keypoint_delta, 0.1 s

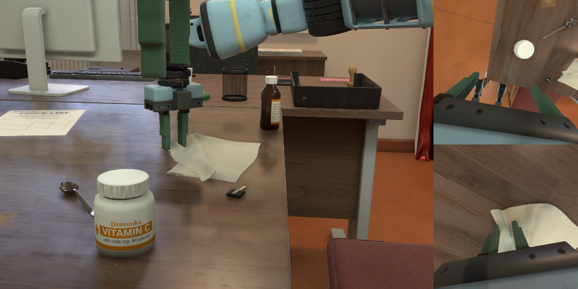R -86 269 998, -1 100 0, 83 0 56, 27. L -47 46 491, 0 100 0, 11 0 99, 110. Camera 283, 0 26 96, 100 -1 0

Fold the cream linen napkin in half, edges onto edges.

R503502503504500502497500497 L500500500
